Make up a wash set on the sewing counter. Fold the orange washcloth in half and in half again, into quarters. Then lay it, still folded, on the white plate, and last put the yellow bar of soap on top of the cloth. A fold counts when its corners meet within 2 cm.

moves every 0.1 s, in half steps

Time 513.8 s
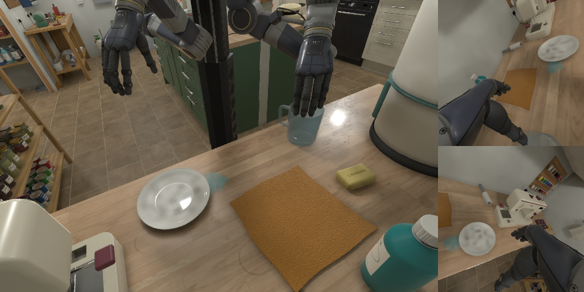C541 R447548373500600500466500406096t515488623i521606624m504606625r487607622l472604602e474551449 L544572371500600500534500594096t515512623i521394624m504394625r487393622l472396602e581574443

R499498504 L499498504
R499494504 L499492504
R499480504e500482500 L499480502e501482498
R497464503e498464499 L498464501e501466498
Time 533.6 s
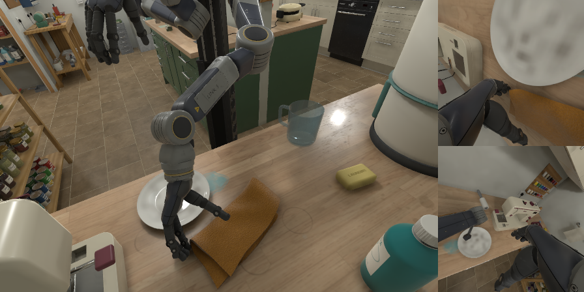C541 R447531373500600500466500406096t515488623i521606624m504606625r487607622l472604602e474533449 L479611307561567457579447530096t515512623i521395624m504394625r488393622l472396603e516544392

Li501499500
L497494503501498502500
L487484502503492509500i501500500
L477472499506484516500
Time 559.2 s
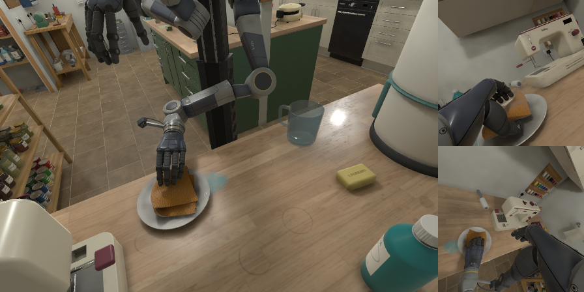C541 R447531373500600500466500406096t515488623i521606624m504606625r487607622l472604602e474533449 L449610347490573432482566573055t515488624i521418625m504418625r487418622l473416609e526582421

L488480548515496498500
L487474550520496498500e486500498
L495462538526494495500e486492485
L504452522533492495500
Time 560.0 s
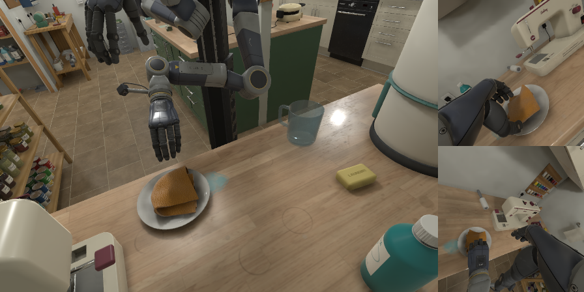C541 R447531373500600500466500406096t515488623i521606624m504606625r487607622l472604602e474533449 L451594359500595468478532592055t515488624i521418625m504418625r487418622l473416609e519577415

L506472502517498499500
L501488502
hold
hold
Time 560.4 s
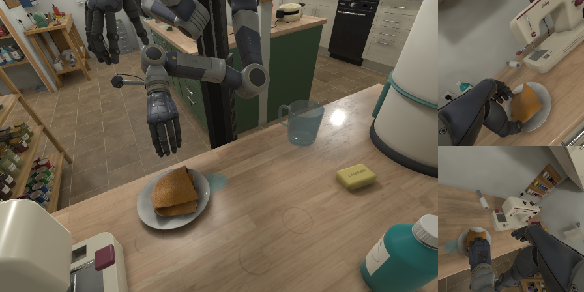C541 R447531373500600500466500406096t515488623i521606624m504606625r487607622l472604602e474533449 L452590359500597475477524594055t515488624i521418625m504418625r487418622l473416609e517575413

hold
hold
L499500502
hold
L499500502
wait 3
Lt500501501i500498500
Lt500512501i500485498m500491500r500496500l500499500
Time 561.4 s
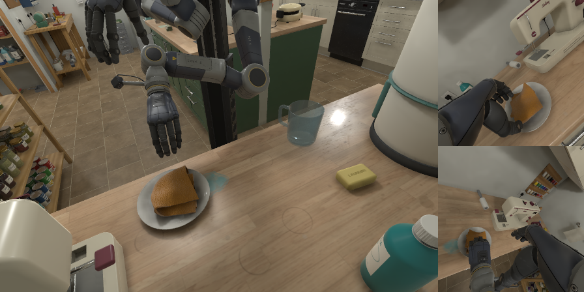C541 R447531373500600500466500406096t515488623i521606624m504606625r487607622l472604602e474533449 L452590359500597475477525594055t515489624i521418625m504418625r487418622l473416609e517575413

Lt497529496i500470492m500478497r500483498l499491498
Lt498538488i500461486m500462489r500468492l499480493
Lt501535483i500467484m500463486r501459485l497466481
Lt501522485i500480488l498468477
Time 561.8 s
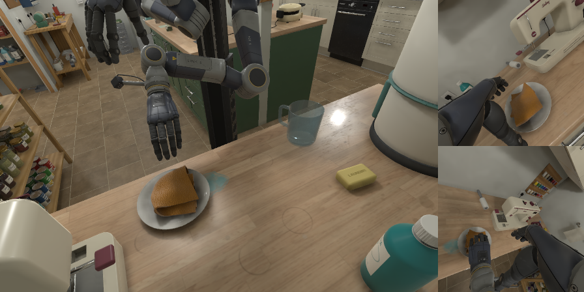C541 R447531373500600500466500406096t515488623i521606624m504606625r487607622l472604602e474533449 L452590359500597475477525594096t513521619i521384616m504389619r487395618l471402605e517575413

Lt501510491m500487492l499481483
Lr500493495l500492491
hold
L505504491506500500500m500499499
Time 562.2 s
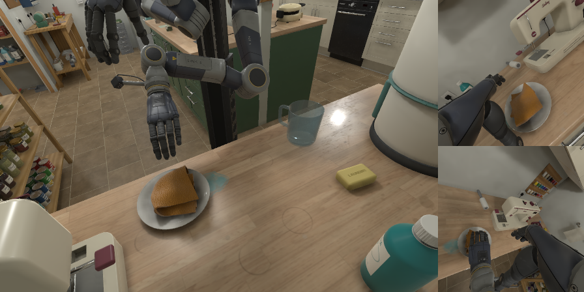C541 R447531373500600500466500406096t515488623i521606624m504606625r487607622l472604602e474533449 L452590359500597475477525594096t515536607i521370607m504370609r488370605l469375584e517575413

L517510470519500499500t500501499
L529516452527500502500e510480480
L533522445529498502500e511476478
L530530448527500502500
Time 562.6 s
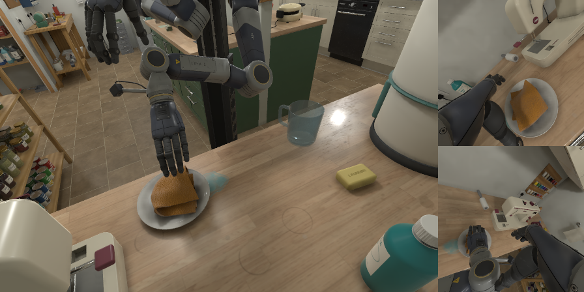C541 R447531373500600500466500406096t515488623i521606624m504606625r487607622l472604602e474533449 L457594350500600492477508597096t515537606i521370607m504370608r488369605l469375584e519572409

L525538457521500500500
L520546468513500500500
L514548481
L509546490500500500500
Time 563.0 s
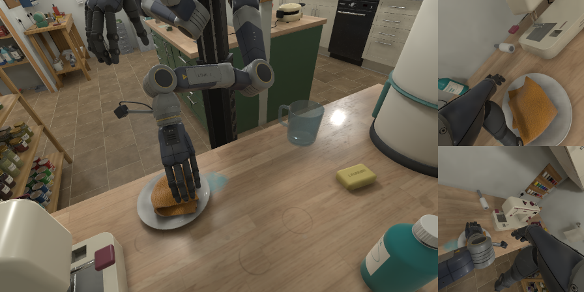C541 R447531373500600500466500406096t515488623i521606624m504606625r487607622l472604602e474533449 L462604342500600504477496597096t515537606i521370607m504370608r488369605l469375584e520571409

L506538493
L504524495
L500510500
hold
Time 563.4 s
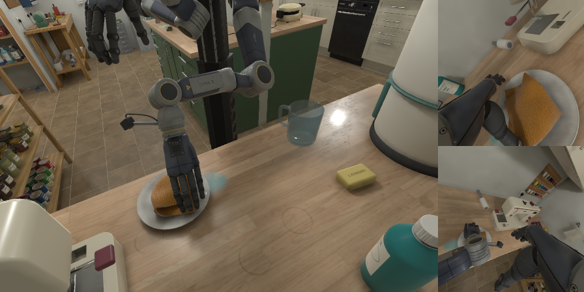C541 R447531373500600500466500406096t515488623i521606624m504606625r487607622l472604602e474533449 L463610341500600504477496597096t515537606i521370607m504370608r488369605l469375584e520573410

L499498504
hold
hold
L499508502
